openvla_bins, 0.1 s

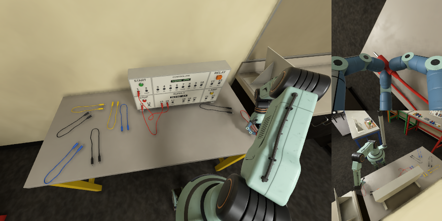R 566 150 779, 8 94 32, -12 -31 94, 10, tips 0 -13 131, 12 6 132, -12 5 132. Base. Head -9 54. Camera 762, 0 -58 -81

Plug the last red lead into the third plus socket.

120 118 120 123 119 110 0 128 128 128 128 128 128 128 128 128 128 128 128 128 128
